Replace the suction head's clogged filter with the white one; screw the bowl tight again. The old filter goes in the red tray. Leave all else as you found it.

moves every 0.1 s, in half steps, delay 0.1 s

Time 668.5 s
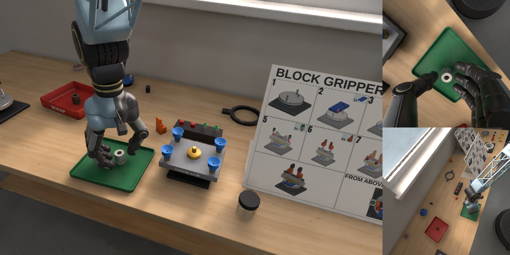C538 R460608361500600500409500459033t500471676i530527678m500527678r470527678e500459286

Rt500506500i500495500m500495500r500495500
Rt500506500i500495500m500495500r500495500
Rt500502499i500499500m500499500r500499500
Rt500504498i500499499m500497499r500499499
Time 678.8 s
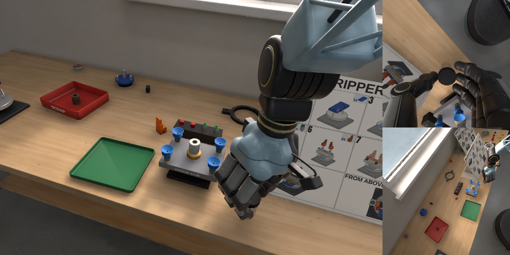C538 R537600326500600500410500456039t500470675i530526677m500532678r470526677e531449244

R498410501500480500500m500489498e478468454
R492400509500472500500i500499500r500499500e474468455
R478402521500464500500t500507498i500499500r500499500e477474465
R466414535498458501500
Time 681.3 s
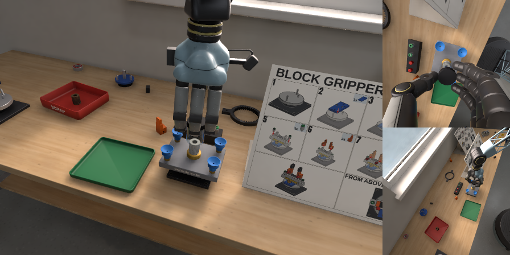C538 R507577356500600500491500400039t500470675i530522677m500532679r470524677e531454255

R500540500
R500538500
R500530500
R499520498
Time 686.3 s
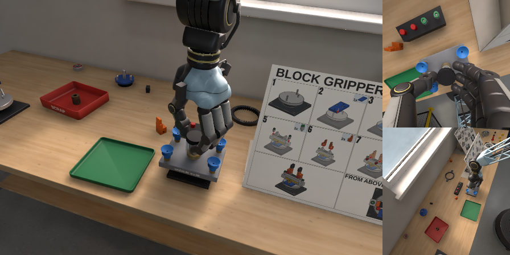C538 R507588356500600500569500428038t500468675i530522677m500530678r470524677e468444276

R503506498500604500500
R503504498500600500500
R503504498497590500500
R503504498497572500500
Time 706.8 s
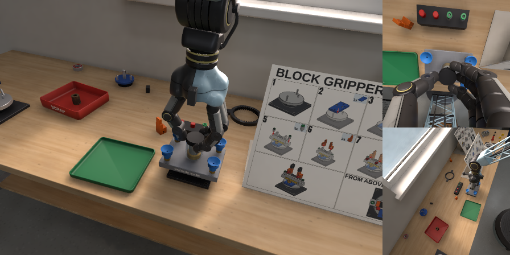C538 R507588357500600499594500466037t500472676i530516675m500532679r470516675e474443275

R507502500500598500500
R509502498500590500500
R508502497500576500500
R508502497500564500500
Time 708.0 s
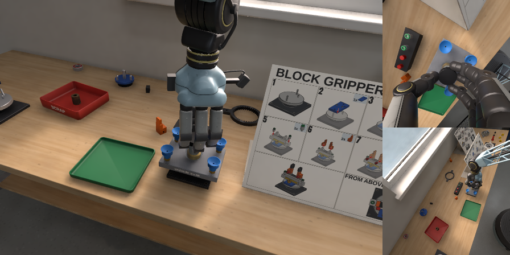C538 R507588357499600500518500402037t500472676i530516675m500533679r470516675e462446279

hold
hold
R502500499
hold
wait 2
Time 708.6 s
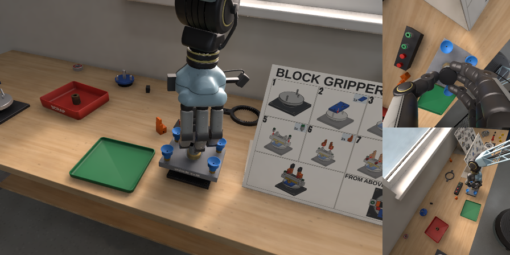C538 R507588357499600500518500402037t500472676i530516675m500533679r470516675e462446279

Rt500518493i500499500m500482495
Rt500509497m500490498
R500500497502498499500t500499500i500500499m500499500
Ri500501500m500501500r500501500
Rt500499500
Ri500502501m500501500r500502500
R500498500500498500500t500499500i500503500m500502500r500503500
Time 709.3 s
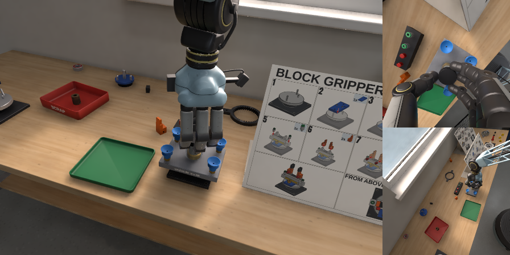C538 R507588357500600500519500402042t500470676i530517675m500535679r470516675e462445279

R500488500t500495500i500507501m500505500r500507501
R502474499t500491500i500514502m500507499r500515502
R500452497t500488499i500518502m500508499r500518502
R498432491t500488500i500519502m500509499r500519502
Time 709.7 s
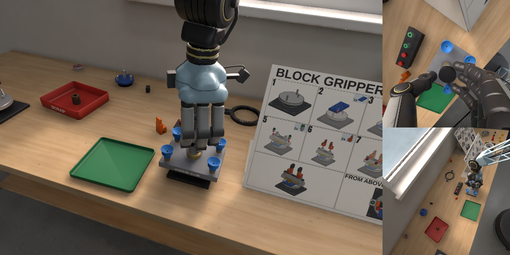C538 R507585357500600500519500402052t500464676i530526676m500540679r470526677e462444278

R493416478t500488500i500517502m500510500r500517501
R488412464t500492500i500512501m500507500
R487424455500502500500m500503500r500507500
R488444457
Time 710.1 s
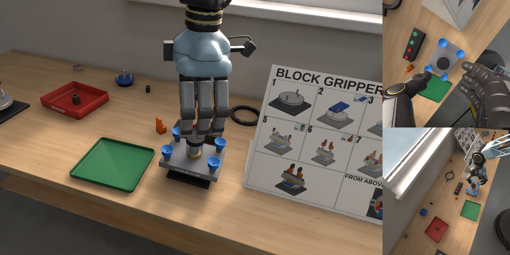C538 R505568352500600501519501402073t500453676i530545678m500550679r470544678e460437267

R490464466m500498499
R492476476m500497499
R495486486m500497500
R498492494498500501500
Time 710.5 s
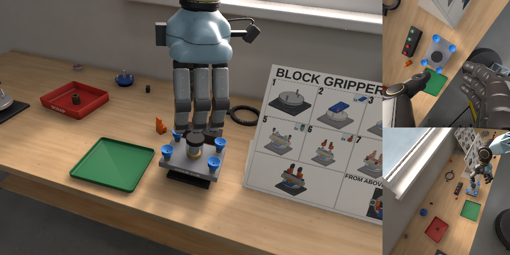C538 R503561346500600501518501402073t500451676i530546678m500548678r470546678e459432257

R500496497
hold
hold
hold
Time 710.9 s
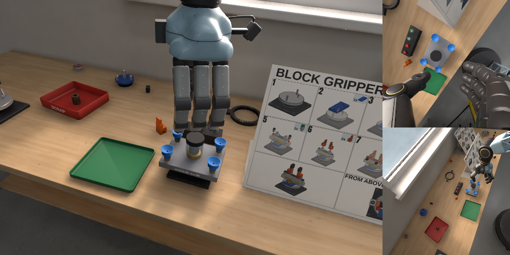C538 R503560345500600500518501402071t500451676i530546678m500546678r470546678e459431256

hold
hold
hold
hold
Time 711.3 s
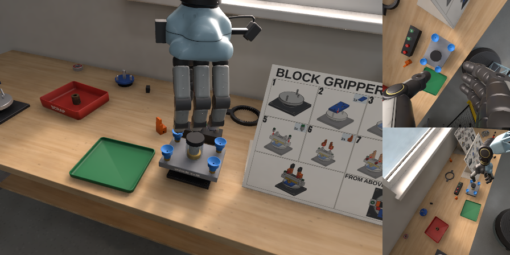C538 R503560345500600500518500402071t500451676i530546678m500546678r470546678e459431256

hold
hold
hold
hold
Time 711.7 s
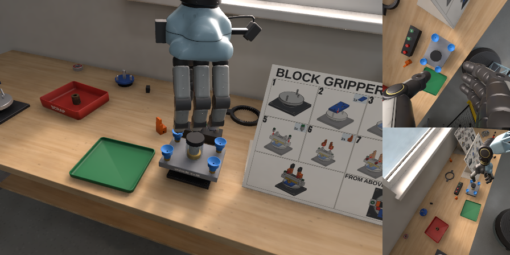C538 R503560345500600500518500402071t500451676i530546678m500546678r470546678e459431256

done
